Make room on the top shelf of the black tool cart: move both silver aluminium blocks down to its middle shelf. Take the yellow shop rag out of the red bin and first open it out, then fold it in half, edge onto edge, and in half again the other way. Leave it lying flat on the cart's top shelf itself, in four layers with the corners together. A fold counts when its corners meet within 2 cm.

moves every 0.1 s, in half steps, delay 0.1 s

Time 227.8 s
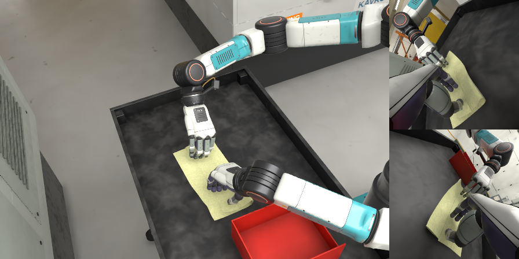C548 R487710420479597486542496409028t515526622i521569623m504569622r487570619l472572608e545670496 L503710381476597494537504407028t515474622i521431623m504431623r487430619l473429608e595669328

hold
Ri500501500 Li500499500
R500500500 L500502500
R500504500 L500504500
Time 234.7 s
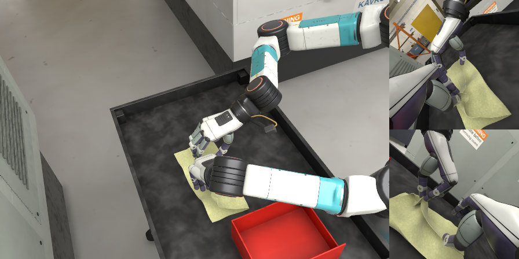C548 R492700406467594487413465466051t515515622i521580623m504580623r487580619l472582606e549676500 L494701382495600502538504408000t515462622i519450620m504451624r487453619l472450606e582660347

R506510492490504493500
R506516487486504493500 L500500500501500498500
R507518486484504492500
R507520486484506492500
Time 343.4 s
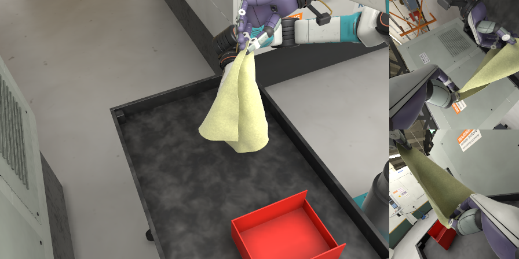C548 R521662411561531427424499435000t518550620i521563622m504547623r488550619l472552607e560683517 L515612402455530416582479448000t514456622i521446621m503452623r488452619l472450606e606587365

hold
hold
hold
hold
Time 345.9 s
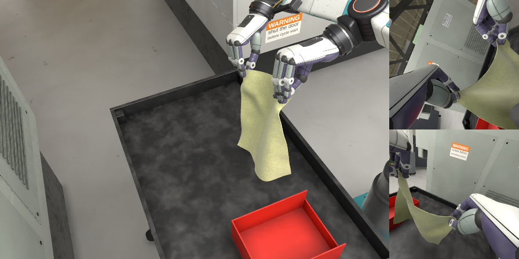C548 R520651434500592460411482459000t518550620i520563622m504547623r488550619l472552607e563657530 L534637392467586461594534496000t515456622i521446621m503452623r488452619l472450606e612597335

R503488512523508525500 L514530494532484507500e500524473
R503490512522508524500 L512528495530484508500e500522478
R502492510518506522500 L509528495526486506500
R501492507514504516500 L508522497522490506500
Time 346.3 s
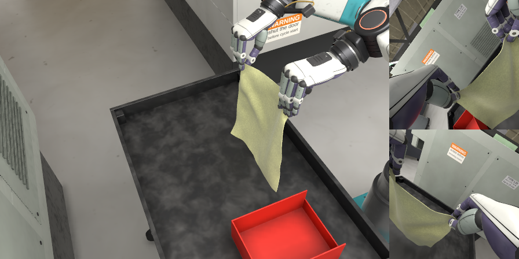C548 R519649438480595477412472461000t518550620i520563622m504547623r488550619l472552607e561654528 L536645391465591479591538516000t515456622i521446621m503452623r488452619l472450606e611602330

R502496505514504513500 L505518498518490504500
R500496504510504512500 L505512498513492502500
R501498503505502507500 L503508499508496502500
R501498503503502504500 L503504499
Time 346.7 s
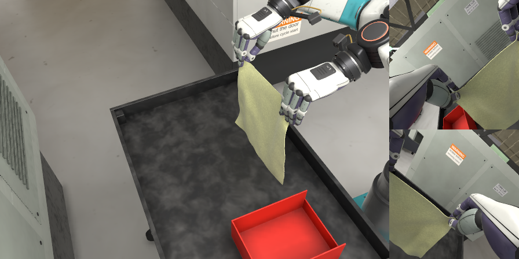C548 R519648439470594486414467461000t518550620i520563622m504547622r488550619l472552607e560654527 L537648391464592488589538526000t515456623i521446621m503452623r488452619l472450606e611605328

L503500499502500501500
hold
hold
L500500500
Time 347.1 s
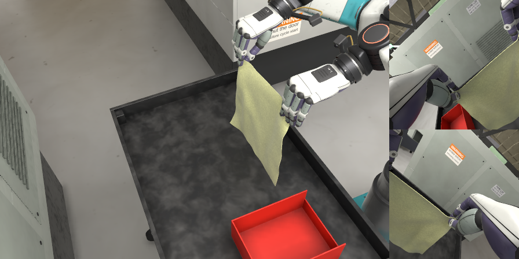C548 R519648440469594487414467461000t518550620i520563622m504547622r488550619l472552607e560653527 L537649391463592489588538527000t515456623i521446621m503452623r488452619l472450606e611605327

hold
hold
hold
hold
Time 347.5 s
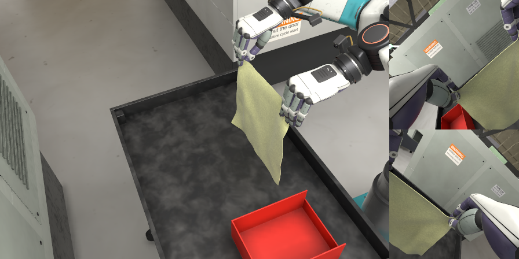C548 R519648440469594487414467461000t518550620i520563622m504547622r488550619l472552607e560653527 L537649391463592489588538527000t515456623i521446621m503452623r488452619l472450606e611606327

hold
hold
hold
hold
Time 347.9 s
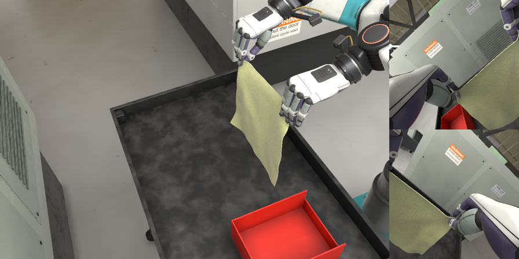C548 R519648439470594487414467461000t518550620i520563622m504547622r488550619l472552607e560653527 L537649391463592489588538527000t515456623i521446621m503452623r488452619l472450606e611606327

hold
hold
hold
hold
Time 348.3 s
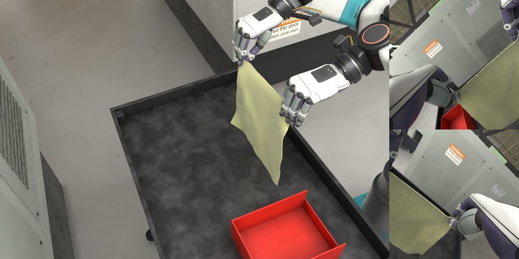C548 R519648440470594487414467461000t518550620i520563622m504547622r488550619l472552607e560653527 L537649391463592489588538527000t515456623i521446621m503452623r488452619l472450606e611605327

hold
R493510496 L493510496
R484522492499500502500 L481520493501500498500
R474532490 L473530491
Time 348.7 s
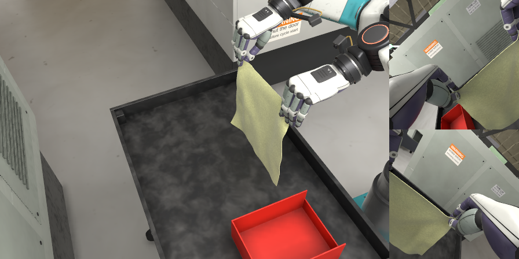C548 R518650439469594487414467461000t518550620i520563622m504547622r488550619l472552607e560655527 L536650391464592489589538527000t515456623i521446621m503452623r488452619l472450606e610607327

R469534490498498504500 L469532490501500498500
R467536486 L466534488499498497500e484516501
R463536484 L461534485499498497500e483516503
R459534484 L459534484501500498500e485522499
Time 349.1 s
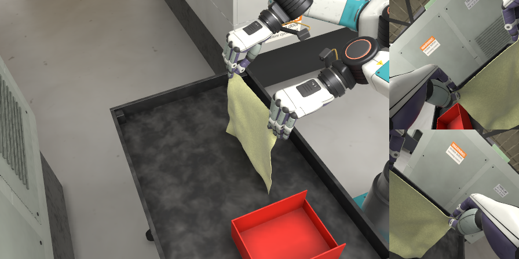C548 R510658436468594486415465460000t518550620i520563622m504547622r488550619l472552607e560659526 L529658388466593489589536528000t515456623i521446621m503452623r488452619l472450606e606611328

R458534482499500497500 L458536482501500498500e485524499
R457536483 L458536482501500498500
R457540483501500498500 L457538483501500498500
R459544484502500496500 L457544483502500496500
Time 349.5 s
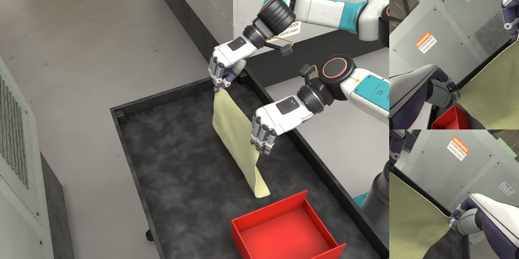C548 R501666432470594486415466461000t518550620i520563622m504547622r488550619l472552607e557663522 L519666384468594489590534528000t515456623i521446621m503452623r488452619l472450606e602617328

R458546482 L457546483502500496500
R457546483501500498500 L457546483
R459548484502500496500 L457546483501500498500e481530506
R459548484 L457548483502500496500e482526509
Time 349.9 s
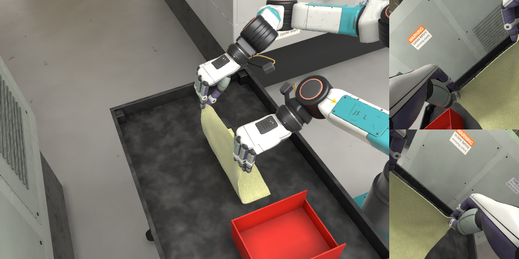C548 R491677429472595487414469460000t518550620i520563622m504547622r488550619l472552607e554667517 L509677380470595490591531528000t515456623i521446621m503452623r488452619l472450606e598625329

R457546483501502498500e489514477 L457546483502500496500
R455544483502500496500 L458544482502500496500
R455542483504500497500 L458542482
R457542483 L457540483501500498500
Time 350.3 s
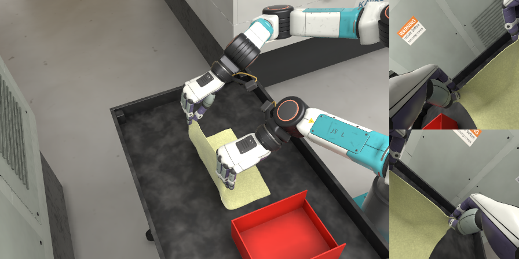C548 R481687425475596488413473460000t518550620i520563622m504547622r488550619l472552607e551671510 L500687376474596491592528528000t515456622i521446621m503452623r488452619l472450606e593631331

R457536483501500498500 L455536483502500496500
R457532483500500496500 L457534483502500496500
R458532482 L457532483501500498500e480524523
R455532483501500498500 L455530483501500498500e481524524
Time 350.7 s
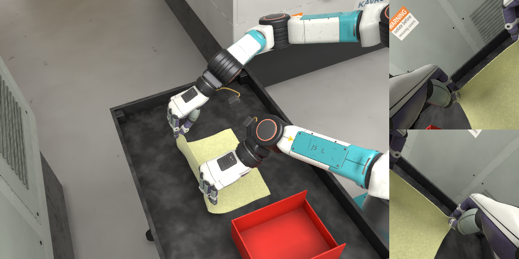C548 R471696421478597489412476459000t518550620i520563622m504547622r488550619l472552607e548674502 L490696373476597492593525528000t515456622i521446621m503452623r488452619l472450606e589638336

R454530484504500497500 L455530483502500496500e480526528
R457528483 L455530483502500496500
R461528483501500498500 L459528484501500498500
R469522487 L468520489501500498500
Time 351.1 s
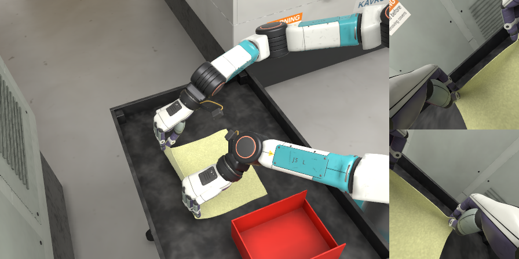C548 R461703417480598491412478459000t518551620i520563622m504547622r488550619l472552607e545675492 L480703369479598493593522529000t515456622i521446621m503452623r488452619l472450606e584644342

R476514490501502498500 L478514489
R487506496 L489508495
hold
hold
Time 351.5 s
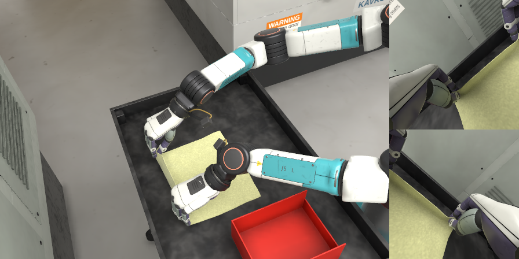C548 R457706415482598492411480459000t518551620i520563622m504547622r488550619l472552607e544675488 L475706367480598494594521529000t515456622i521446621m503452623r488452619l472450606e583647345

hold
hold
hold
L500498500
L499498497
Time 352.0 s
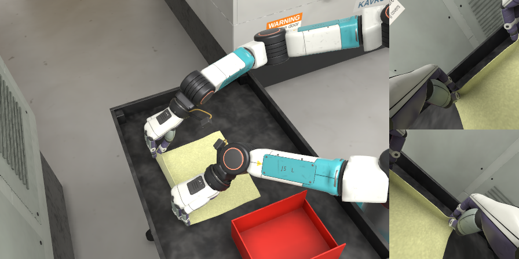C548 R457706415481598492411480459000t518551620i520563622m504547622r488550619l472552607e545675488 L475706367480598494593521529000t515456622i521446621m503452623r488452619l472450606e583647345

hold
hold
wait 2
R510488503500498500500 L509488504
R519476507 L520476510500498500500
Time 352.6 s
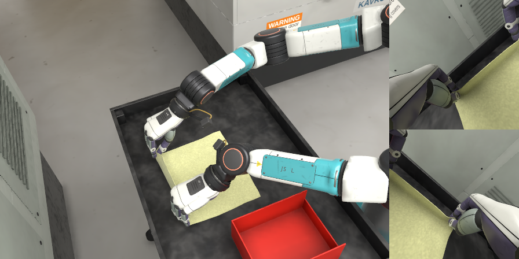C548 R457706415482598492411480459000t518551620i520563622m504547622r488550619l472552607e545675489 L475706367480598494593521529000t515456622i521446621m503452623r488452619l472450606e583647344

R527466513499498502500 L531464513
R534462517499498502500e507486541 L539462517499498502500e517462479
R542464518499498502500 L544464519
R548468521498498504500 L551468523499498502500
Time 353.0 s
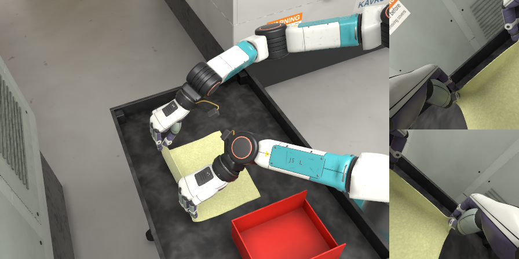C548 R464698418480598491412478458000t518551620i520563622m504547622r488550619l472552607e546672497 L482698370479598493593522530000t515456622i521446621m503452623r488452619l472450606e586639339

R551478523497498505500 L557476524499498506500
R552484525497498505500 L560484527498498508500
R555494525496498507500 L558496526497498505500e516484481
R553504524496498507500 L557504525497498505500e514484485
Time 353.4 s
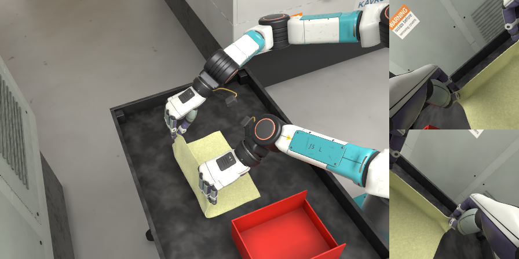C548 R475694423476596489414473457000t518551620i520563622m504547622r488550619l472552607e552673509 L495694376474596491591527531000t515456622i521446621m503452623r488452619l472450606e591635333

R549512522495498506500 L553512524498500508500
R546520520495500506500 L548520519498500508500
R544524519496500507500 L546524520496500507500
R544528519496500507500 L546528520496500507500
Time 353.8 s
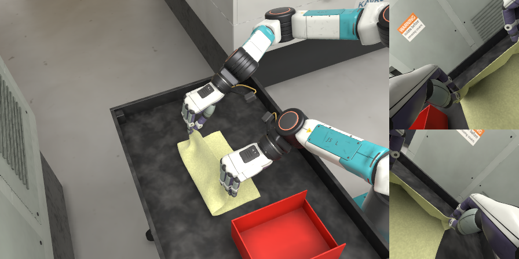C548 R485697428470594485416467458000t518551620i520563622m504547622r488550619l472552607e558675520 L506697380468594489589533531000t515456623i521446621m503452623r488452619l472450606e592636331

R540528519496500507500 L540530518496500507500e499512497
R535528515496500507500 L535528515496500507500e497510501
R527528513497500505500 L527528513497500505500e493518505
R522528511497500505500e517504520 L520530510498500504500e494520504
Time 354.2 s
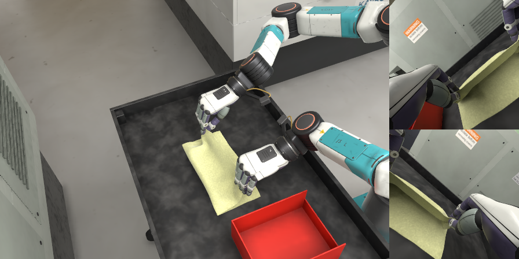C548 R494703432465592482418461459000t518551620i520563622m504547622r488550619l472552607e565677526 L514703384463592487587539530000t515456623i521446621m503453623r488452619l472450606e592639331

R514526507498500504500 L515526505500500504500e497518501
R512520503498500504500 L513518504500500504500
R508514502 L507514504499500502500
hold
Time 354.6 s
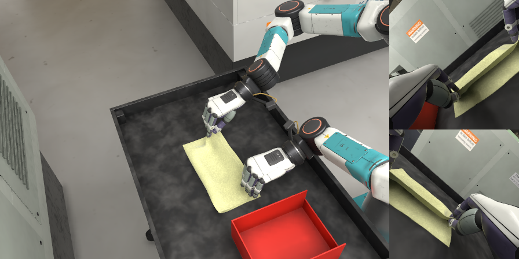C548 R497709433462591481419458460000t518551620i520563622m504547622r488550619l472552607e567678529 L517709386460591487586542530000t515456623i521446621m503453623r488452619l472450606e591643331

L500498500
hold
hold
L500500500
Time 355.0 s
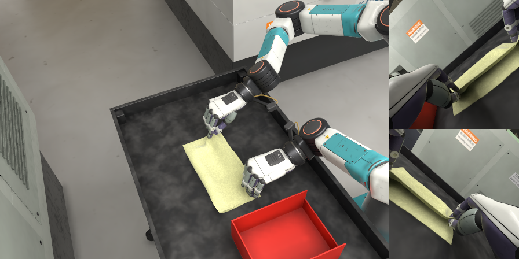C548 R496709433462591481419458460000t518551620i520563622m504547622r488550619l472552607e567678528 L517709386460591486586542530000t515456623i521446621m503453623r488452619l472450606e591643331

hold
R499498502 L500502500
hold
L500500500
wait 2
R500500500t499512493i500492498m500497498r500502500l500502500 Lt503480490i500511496m501504497r499498501l500498501
Rt498497498i500498499m499508500r499510501l498509501 Lt501496496i500500499m500494500r499493501l499492502
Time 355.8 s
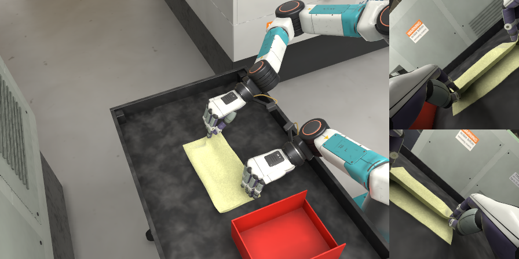C548 R496709433462591481419458460000t518550620i520563622m504547622r488550619l472552607e567677529 L517709386461591486586542530000t515456623i521446621m503453623r488452619l472450606e591643331

Rt497480501i500506500m499518501r500518500l499514501 Lt500514499i500486502m501481500r499480501l501485502
Rt497476502i500508500m500522502r500518500l500516501 Lt500520500i500487502m499476502r499480500l500480501
Rt497473502i500508501m501517500 Lt500520501i500484501m501485500r501487499
Rt499487501m501510500l501507500 Lt500510500i500493500m501492499r501493499l501491500
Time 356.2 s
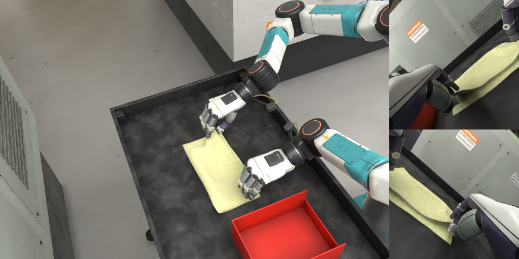C548 R496709433462591481419458460020t516532621i521569622m504565623r487569620l471568608e567678529 L517709386460591486586542530022t515471622i521434623m503433624r486433620l472432608e591643331

Rt500495500i500501500l501504500 Lm501498499l501497500
Rt500501500m500502500
hold
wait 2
R502498501 L503498499
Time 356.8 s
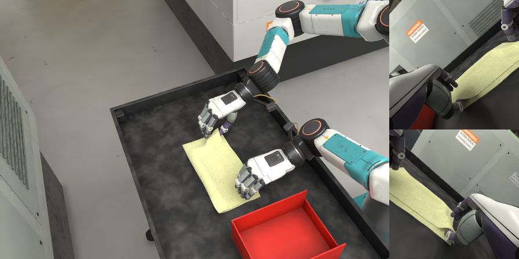C548 R496709433462591481419458460032t515524622i521571623m504571623r487571620l473573608e567678529 L517709386460591486586542530033t515477622i521429623m504429623r487428620l473427608e591643331

R504496502 L504496500
R508494502 L505494503
R510494503 L507494504
R507494504 L509494504
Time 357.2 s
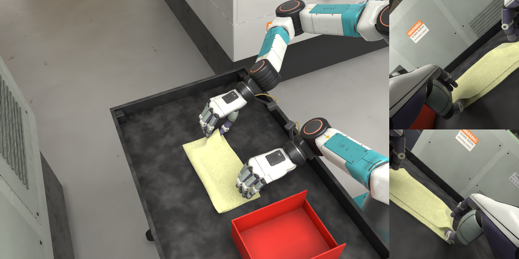C548 R497708434462591481419458460032t515524622i521571623m504571623r487571620l473573608e568677529 L518708386460591486586542530033t515477622i521429623m504429623r487428620l473427608e591642331

R507494504 L510494503
R510494503 L510494503
R510494503 L509494504
R507494504 L509494504
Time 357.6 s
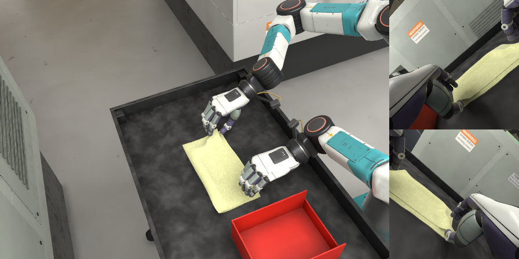C548 R499707434462591481419458460032t515524622i521571623m504571623r487571620l473573608e568676530 L520707387460591486586542530033t515477622i521429623m504429623r487428620l473427608e591642331

R511494505 L512494503
R513490509 L515490501
R515486510 L517486502e503486499
R517484511 L519484503
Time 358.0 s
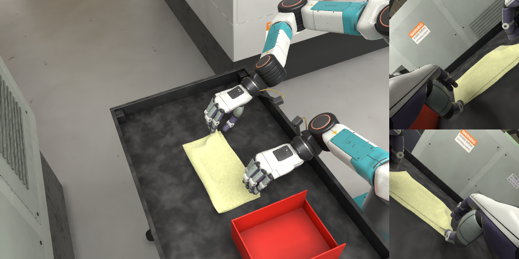C548 R502705436462591481419458460032t515524622i521571623m504571623r487571620l473573608e570674532 L523705387460591486586542530033t515477622i521429623m504429623r487428620l473427608e592640330

R514480511 L520480501
R513472511 L518472500
R512464512 L516464499
R510454512 L516456499e512468495
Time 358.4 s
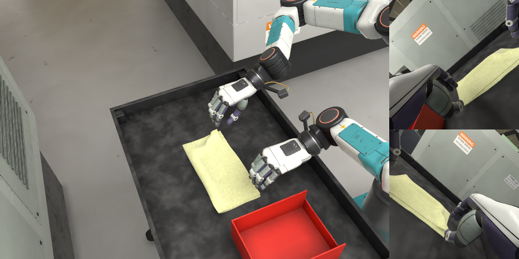C548 R505699438462591481419458460032t515524622i521571623m504571623r487571620l473573608e572671535 L527700387460591486586542530033t515477622i521429623m504429623r487428620l473427608e594637329

R508450511 L514450498
R506452510 L512450497
R506458510 L511458496
R505466507 L508468497
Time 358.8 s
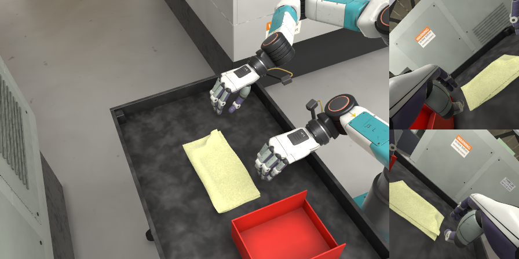C548 R506689441462591481419457460032t515524622i521571623m504571623r487571620l473573608e572666537 L529689387460591486586542530033t515477622i521429623m504429623r487428620l473427608e597630327

R503480504 L505480498
R502490501 L503492499
hold
hold
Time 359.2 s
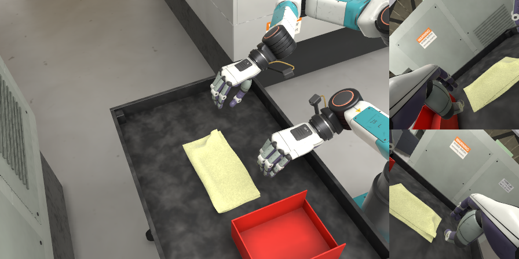C548 R506687441462591481419458460032t515524622i521571623m504571623r487571620l473573608e573665538 L530687386460591486586542530033t515477622i521429623m504429623r487428620l473427608e598629326

R500500500
hold
hold
L502498501
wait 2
L500498500
hold
R501500498500498500500t500497500i500503500m500502500r500503500l500503500
R500502487504490500500t500494500i500506500m500506500r500506500l500506499
R500504473508482502500t500491500i500509500m500509500r500509500l500508499
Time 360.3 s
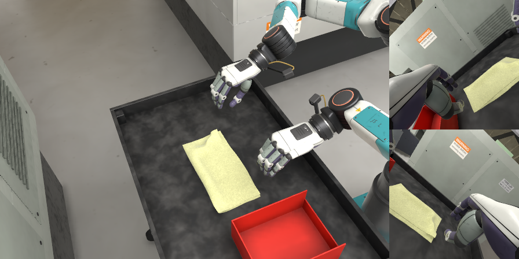C548 R506687441462591481420458458035t515523622i521573623m504573623r487573620l472574608e572666537 L530687387460591486586542530033t515477622i521429623m504429623r487428620l473427608e598629326

R498506459513474502500t500489500i500510500m500510500r500510500l500508498
R500508451514468503500t500489500i500511500m500511500r500511500l500508498
R499510444516464503500t500492500l500508498
R498512441519460503500
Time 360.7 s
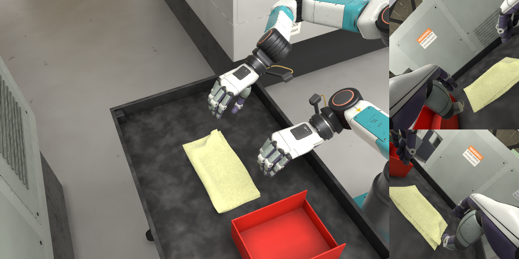C548 R506689431465592482431462438060t515510622i521585623m504585623r487585620l472585606e566669531 L530687387460591486586542530033t515477622i521429623m504429623r487428620l473427608e598629326

R496512445519456498500
R493510450517456497500e464492460
R492510456515456496500
R491510460516454494500
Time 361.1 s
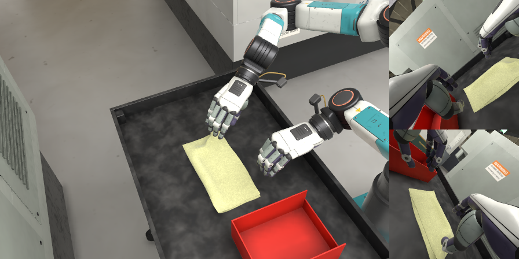C548 R505692419471595485456473414065t515508622i521587623m504588623r487588620l472589604e557668521 L530687387460591486586542530033t515477622i521429623m504429623r487428620l473427608e598629326

R491512464515454492500
R489510468515456492500
R490510471513456491500
R491510473514454489500
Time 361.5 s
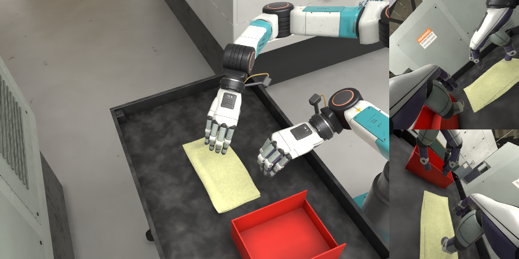C548 R503694411482598488487486402065t515508622i521588623m504588623r487588620l472589604e550668509 L530687387460591486586542530033t515477622i521429623m504429623r487428620l473427608e598629326

R489510477514456489500
R489510477514458489500
R490510480512462490500
R491512482509466491500
